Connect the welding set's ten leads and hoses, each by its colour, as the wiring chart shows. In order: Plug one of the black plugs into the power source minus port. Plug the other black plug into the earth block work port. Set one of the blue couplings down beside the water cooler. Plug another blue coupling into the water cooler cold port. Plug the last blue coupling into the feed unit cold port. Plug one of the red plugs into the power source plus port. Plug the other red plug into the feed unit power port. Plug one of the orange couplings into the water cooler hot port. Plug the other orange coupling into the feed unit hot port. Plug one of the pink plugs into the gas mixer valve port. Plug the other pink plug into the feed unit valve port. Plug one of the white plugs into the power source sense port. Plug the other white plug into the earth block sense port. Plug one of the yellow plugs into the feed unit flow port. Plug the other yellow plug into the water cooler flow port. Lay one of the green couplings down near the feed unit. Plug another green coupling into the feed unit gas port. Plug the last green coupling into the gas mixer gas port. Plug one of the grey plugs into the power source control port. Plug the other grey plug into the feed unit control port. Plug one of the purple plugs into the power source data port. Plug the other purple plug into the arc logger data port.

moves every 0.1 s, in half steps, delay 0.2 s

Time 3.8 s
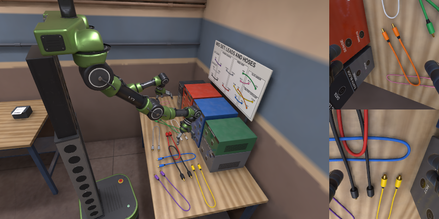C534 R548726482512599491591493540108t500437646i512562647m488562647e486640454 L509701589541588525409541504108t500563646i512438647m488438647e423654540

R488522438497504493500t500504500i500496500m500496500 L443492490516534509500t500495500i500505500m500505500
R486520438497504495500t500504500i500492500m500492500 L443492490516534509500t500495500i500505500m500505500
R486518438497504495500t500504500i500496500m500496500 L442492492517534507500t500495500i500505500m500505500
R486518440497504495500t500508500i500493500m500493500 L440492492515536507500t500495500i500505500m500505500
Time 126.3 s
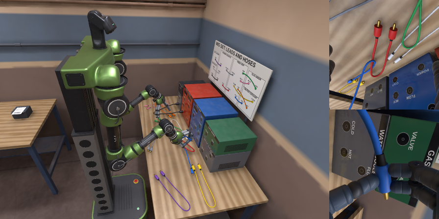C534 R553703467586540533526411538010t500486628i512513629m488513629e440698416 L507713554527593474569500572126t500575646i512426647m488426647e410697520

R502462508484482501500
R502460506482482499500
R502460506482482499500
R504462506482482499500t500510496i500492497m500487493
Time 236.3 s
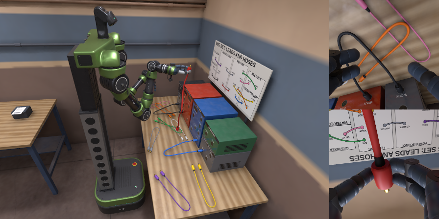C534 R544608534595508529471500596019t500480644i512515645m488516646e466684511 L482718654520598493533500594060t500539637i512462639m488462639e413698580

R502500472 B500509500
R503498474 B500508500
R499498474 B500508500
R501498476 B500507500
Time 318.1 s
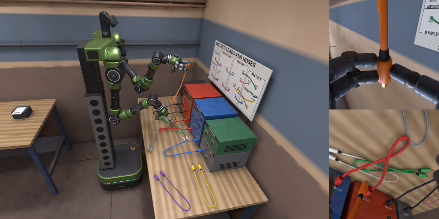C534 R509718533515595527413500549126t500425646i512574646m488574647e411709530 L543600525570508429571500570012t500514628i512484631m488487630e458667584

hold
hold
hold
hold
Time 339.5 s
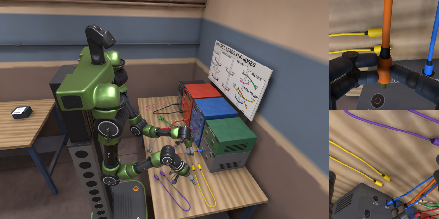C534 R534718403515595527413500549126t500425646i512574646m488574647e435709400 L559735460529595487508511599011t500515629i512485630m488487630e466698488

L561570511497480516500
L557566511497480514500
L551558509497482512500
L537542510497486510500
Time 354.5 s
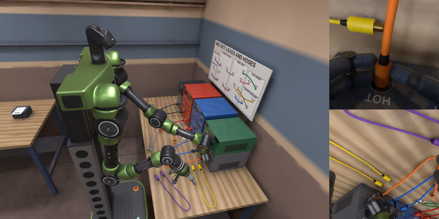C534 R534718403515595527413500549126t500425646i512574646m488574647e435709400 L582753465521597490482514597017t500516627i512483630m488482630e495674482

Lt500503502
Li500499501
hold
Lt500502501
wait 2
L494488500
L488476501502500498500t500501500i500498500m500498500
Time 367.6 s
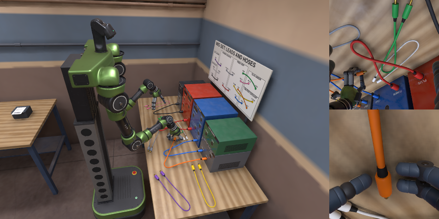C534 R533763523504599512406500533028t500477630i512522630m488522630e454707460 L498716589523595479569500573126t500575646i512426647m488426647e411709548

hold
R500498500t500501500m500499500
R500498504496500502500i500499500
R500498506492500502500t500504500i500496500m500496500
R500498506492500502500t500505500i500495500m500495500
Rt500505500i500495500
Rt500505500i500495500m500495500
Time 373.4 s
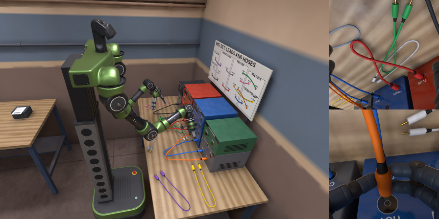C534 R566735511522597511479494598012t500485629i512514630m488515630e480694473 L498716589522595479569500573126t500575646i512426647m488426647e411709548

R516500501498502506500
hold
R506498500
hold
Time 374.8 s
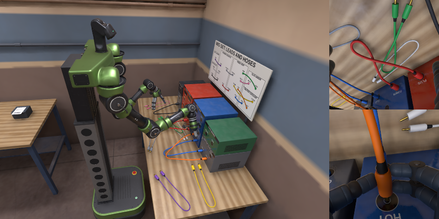C534 R569735511518598510480493598012t500485629i512514630m488515630e484691475 L498716589522595479569500573126t500575646i512426647m488426647e411709548

R502498498
R502498500
R502498500
R502498500
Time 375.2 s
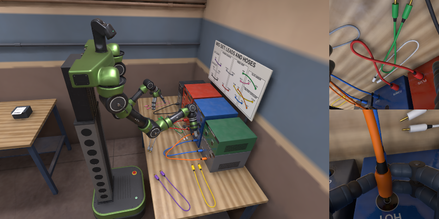C534 R569735511517598510480493598012t500485629i512514630m488515630e485691475 L498716589523595479569500573126t500575646i512426647m488426647e411709548

R502498498
R504498498t500507496m500495498
R504498500
R504498500
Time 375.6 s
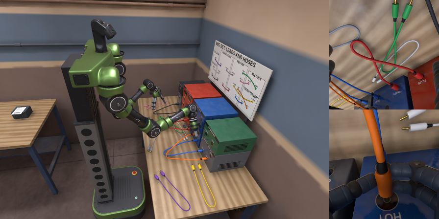C534 R570735512517598510480493598012t500485629i512514630m488515630e485690475 L498716589523595479569500573126t500575646i512426647m488426647e411709548

R504498500
R504498500
R504496500
R506496500
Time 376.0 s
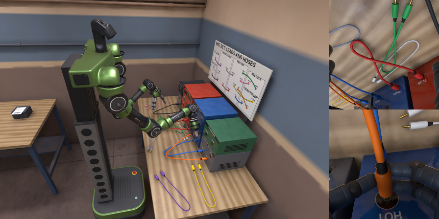C534 R571736512517598510480493598012t500485629i512514630m488515630e486690476 L498716589522595479569500573126t500575646i512426647m488426647e411709548

hold
R506498500
R508498500
R508496502
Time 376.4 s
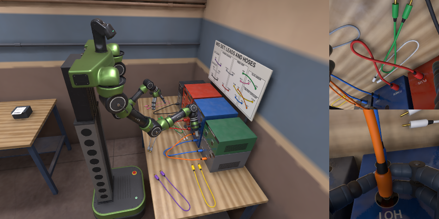C534 R571736512517598510480493598012t500485629i512514630m488515630e487689476 L498716589523595479569500573126t500575646i512426647m488426647e411709548

R510496501
hold
R508496500
R508496500
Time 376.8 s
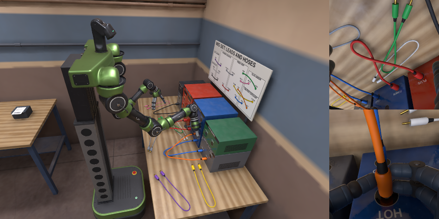C534 R572736512517598510480493598012t500485629i512514630m488515630e488688476 L498716589523595479569500573126t500575646i512426647m488426647e411709548

R510496499
R510496501
R500500498500500500500
R498498498
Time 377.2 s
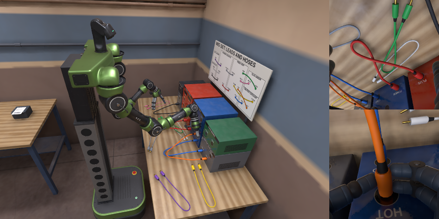C534 R573736512517598510480493598012t500485629i512514630m488515630e488688476 L498716589523595479569500573126t500575646i512426647m488426647e411709548

hold
Ri500494497m500494499
hold
hold
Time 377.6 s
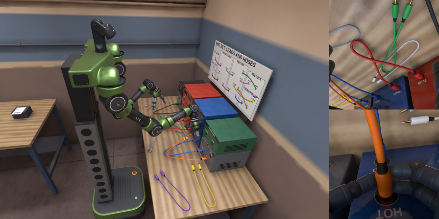C534 R573736512517598510480494598012t500485629i512514630m488515630e488688476 L498716589522595479569500573126t500575646i512426647m488426647e411709548

Ri500494496m500494498
R500496498t500512493i500490494m500490496
R502496500t500515490i500487492m500487494
R504496500
Rt500515490
R506496500
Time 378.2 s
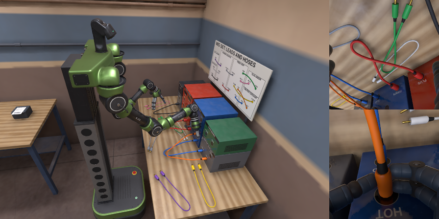C534 R573736512517598510480494598011t500486628i512513629m488515630e488688476 L498716589523595479569500573126t500575646i512426647m488426647e411709548

R508496500
hold
R510496501
hold
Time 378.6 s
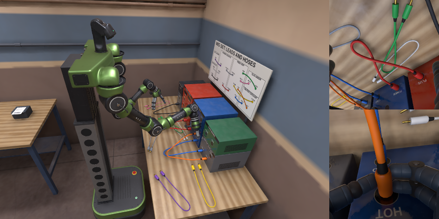C534 R573736512517598510480494598011t500486628i512513629m488515630e488688477 L498716589523595479569500573126t500575646i512426647m488426647e411709548

R512496501
hold
R512496501
R514496501
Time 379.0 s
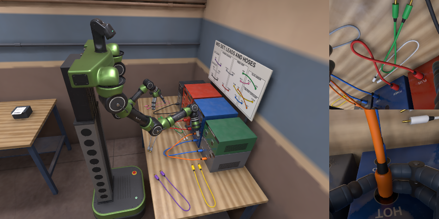C534 R573736512517598510480494598011t500486628i512513629m488514630e489687477 L497716589523595479569500573126t500575646i512426647m488426647e411709548

hold
R512496501
R512496501
hold
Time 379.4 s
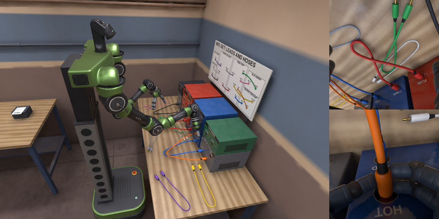C534 R574736512517598510480494598011t500486628i512513629m488514630e489687477 L498716589523595479569500573126t500575646i512426647m488426647e411709548

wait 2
R510496501t500516490i500489495m500487494
R508496500
R506496500
R504496500
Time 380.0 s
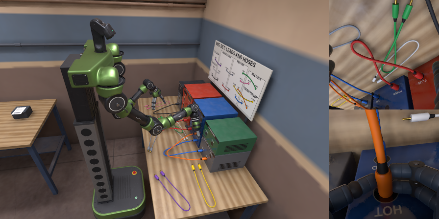C534 R574736512517598510480494598011t500486628i512513630m488514630e489687477 L498716589523595479569500573126t500575646i512426647m488426647e411709548

R502496498
R500496498
R498496498
R496496498
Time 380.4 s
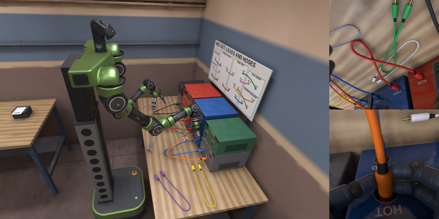C534 R574736512517598510480493598011t500486628i512513630m488515630e489687477 L498716589523595479569500573126t500575646i512426647m488426647e411709548

R494496498
hold
R494496498
hold
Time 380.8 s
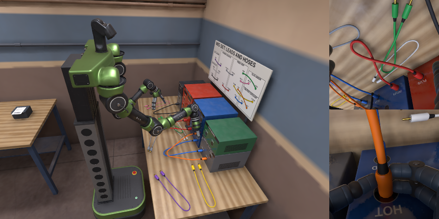C534 R574736512517598510480493598011t500486628i512513630m488515630e489688477 L498716589522595479569500573126t500575646i512426647m488426647e411709548

hold
hold
hold
R498498498
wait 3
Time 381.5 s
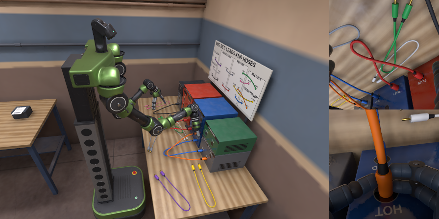C534 R574736512517598510480493598011t500486628i512513630m488515630e489687477 L498716589522595479569500573126t500575646i512426647m488426647e411709548

hold
hold
Rt500515490i500488493m500487493
hold
R498498498
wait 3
Rt500512492i500490495m500489495
Rt500505497i500496498m500496498
Rt500499500i500501500m500501500
Rt500498500i500502500m500502500
Rt500497500i500503500m500503500
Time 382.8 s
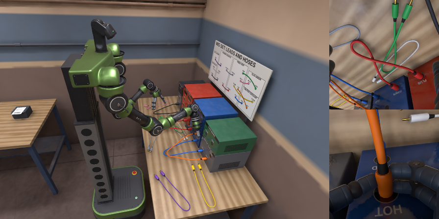C534 R574736512517598510480494598012t500486628i512514630m488515630e489687477 L498716589522595479569500573126t500575646i512426647m488426647e411709548

Rt500496500i500504500m500504500
Rt500495500i500505500m500504500
Rm500504500
Rt500498501m500504501
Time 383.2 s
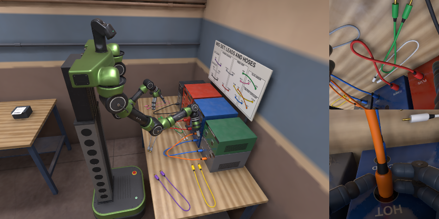C534 R574735512517598510480494598020t500481628i512518630m488519630e489687477 L498716589523595479569500573126t500575646i512426647m488426647e411709548

Rt500499501
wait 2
R494494498504500500500 L494500500500498500500t500498500i500502500m500502500
R490490497508500500500m500501500 L488504505500494500500t500493502i500506502m500506502
R486482495512500501500 L477510511502488502500t500495500i500502500m500502500
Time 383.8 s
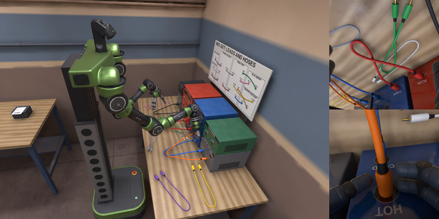C534 R574735512517598510480493598026t500478629i512520630m488522631e489687477 L498716589523595479569500573126t500575646i512426647m488426647e411709548

R484472495514500501500t500499500i500501500m500499500 L465516518502482502500t500491503i500507502m500507502
R482466495514500501500 L453522524504478504500t500501498i500500499m500501499
R476464493512498503500t500497500i500502500m500501500 L445526529504474504500t500495499i500506499m500506499
R470466492512498503500t500498500i500502500m500501500 L442528533504470506500t500494498i500508499m500508499
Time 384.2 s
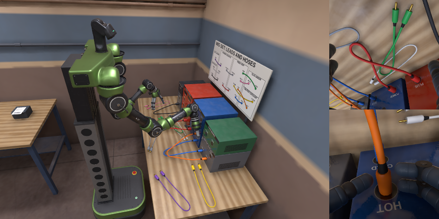C534 R572732512517597516480487597026t500478629i512521630m488522631e487690474 L494718591523595481564500577120t500568648i512431648m488431648e408709546

R462468492512496503500t500497500i500503500m500503500 L440530535504468506500t500491499i500509499m500509499
R457476490510496503500 L440532535504468506500t500490499i500510499m500510499
R453482490508494504500t500497500i500504500m500503500 L440532535504470506500t500497500i500502500m500502500
R453486490506494504500 L442530533502470506500t500486501i500510501m500510501
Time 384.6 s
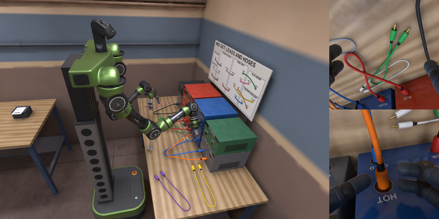C534 R567727511515596523479480596031t500475630i512523630m488524631e483693471 L485723597523596486550500586104t500561646i512440647m488441647e402708540

R453488490506494504500t500497500i500503500m500503500 L442530533502470506500t500495500i500505500m500506500
R455490490504494502500 L445526531502470506500t500490499i500510499m500511499
R459492490500494502500t500498500i500502500 L451524529502474506500i500509498m500509498
R468494492496494500500i500501500 L463518522502480504500i500504500m500504500
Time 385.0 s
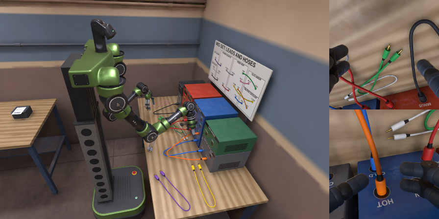C534 R560725510512596527477477594037t500472630i512527630m488527631e479696469 L476728602522597491535500594085t500551646i512448647m488449647e399706535

R478494495494496500500 L473514515502486504500t500497499i500502500m500502500
L484508507t500493500i500505500m500505500
Lt500498499i500503499m500502499
Lt500497500i500502500m500503500
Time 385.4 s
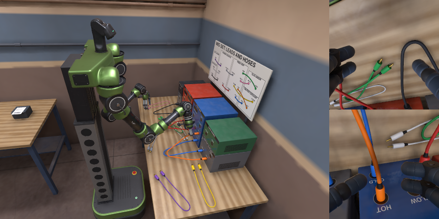C534 R555724509511596526474478594040t500471630i512528631m488528631e476698468 L470731606521598494525500597074t500546645i512454647m488455646e399706532

Lt500502499i500500499m500499499
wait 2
R498496500 L498496498
R498486500e500488500 L498486498e500488500
R498472498e498474500 L498472500e500472500
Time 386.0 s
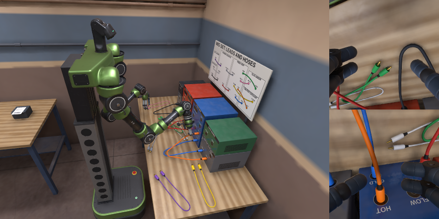C534 R555724509511596525474479594040t500471630i512528631m488528631e476698468 L470732606520598495524500597070t500544644i512457645m488457645e398706532

R498456498e498456500 L498456500e500456502
R498442498e500446500 L498442500e502448502
R498432498e502442502 L498430498e504446504
R498432498e502442502 L498432498e502446504
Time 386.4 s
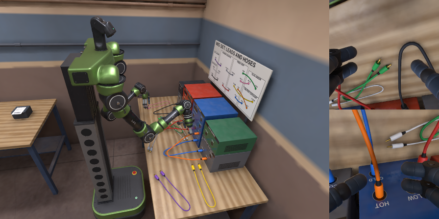C534 R555720509511596525474479594040t500471630i512528631m488528631e476692468 L470727606520598495524500597071t500544644i512457645m488457645e399700532

R498438498e502444502 L498438498e502446504
R498442498e500444500 L498442498e502446502
R498442500e500444500 L498442498e500446502
R498444500e500444500 L498446498e500444500
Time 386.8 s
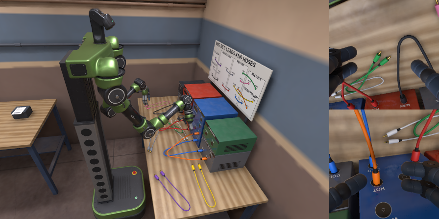C534 R555709509511596525474479594040t500471630i512528631m488528631e476683468 L470717606520598495524500597071t500544644i512457645m488457645e399691533

R498442498e500444500 L498444498e500444502
R498444498e500444500 L498446498e500444500
R498444498e500444500 L498444498e500444502
R498446498e500444500 L498444498e500444502
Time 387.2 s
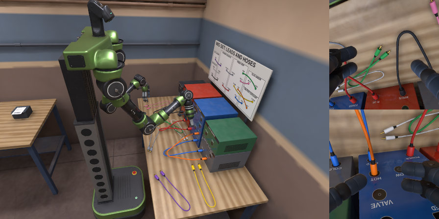C534 R554700509511596525474479594040t500471630i512528631m488528631e476674468 L470708606520598495524500597071t500544644i512457645m488457645e399682533

R498444498e500444500 L498444500e500444502
R498448498e498444500 L498448500e500444500
R498460498e496450498 L498458500e498446498
R498476498
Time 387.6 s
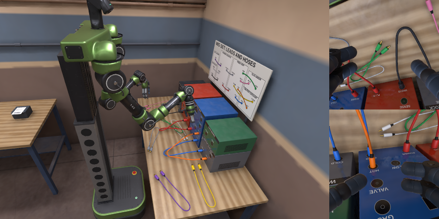C534 R554691509511596525474479594040t500471630i512528631m488528631e476665468 L470699606520598495524500597071t500544644i512457645m488457645e399673533

L498488498
hold
hold
hold
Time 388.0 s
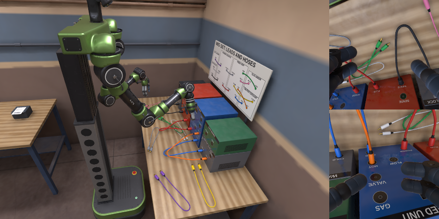C534 R554688509511596525474479594040t500471630i512528631m488528631e476661468 L470695606520598495524500597071t500544644i512457645m488457645e398669532

B500504500
B500511500
B500520500
B500528500
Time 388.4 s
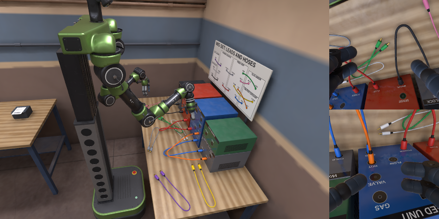C534 R554688510511596525474478594040t500471630i512528631m488528631e476661470 L469695607520598495524500597071t500544644i512457645m488457645e398669534

B500536500
B500543500
R498498504 B500549500
B500554500
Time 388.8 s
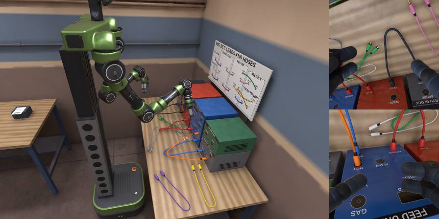C534 R551688525511596525474478594040t500471630i512528631m488528631e473661485 L466695623520598495524500597071t500544644i512457645m488457645e395669549

B501558500
B501561500
B500562500
B500563500
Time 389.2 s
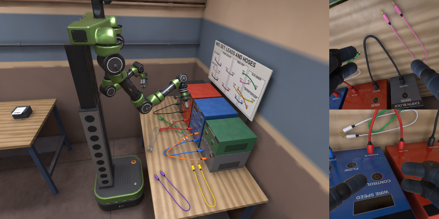C534 R547688550511596525474479594040t500471630i512528631m488528631e468661510 L462695648520598495524500597071t500544644i512457645m488457645e390669574

B500562500
B500560500
B500557500
B501554500
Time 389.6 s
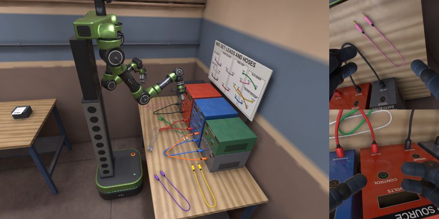C534 R541688578511596525474479594040t500471630i512528631m488528631e463661536 L456695675520598495524500597071t500544644i512457645m488457645e385669601

B501548500
B500542500
B500535500
B500527500
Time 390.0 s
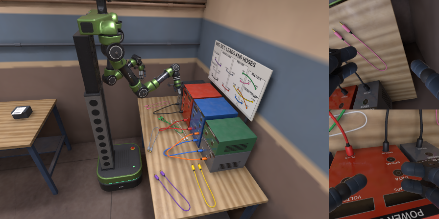C534 R537688599511596525474479594040t500471630i512528631m488528631e459661557 L452695697520598495524500597071t500544644i512457645m488457645e381669622

B500518500
B500510500
hold
hold
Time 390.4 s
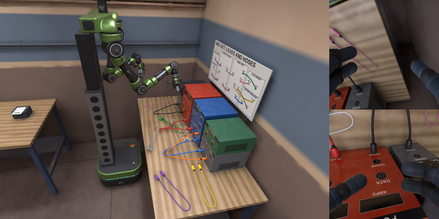C534 R535688608511596525474479594040t500471630i512528631m488528631e457661566 L450695705520598495524500597071t500544644i512457645m488457645e379669631

hold
hold
hold
R490504501502504498500
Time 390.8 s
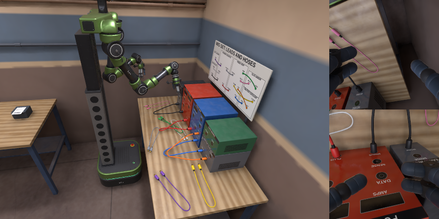C534 R536688607511596525474479594040t500471630i512528631m488528631e457661566 L451695704520598495524500597071t500544644i512457645m488457645e379669631

R482514499504508496500
R466532498508516494500
R452548498510522492500
R436564497512530491500
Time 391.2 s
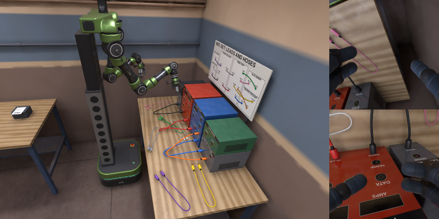C534 R533690607514596526477477595040t500471630i512528631m488528631e454663565 L451695705520598495524500597071t500544644i512457645m488457645e379669631

R424576498511534489500
R416582500511538489500
R414584502509542490500t500501500m500499500
R414584504509544490500i500499500
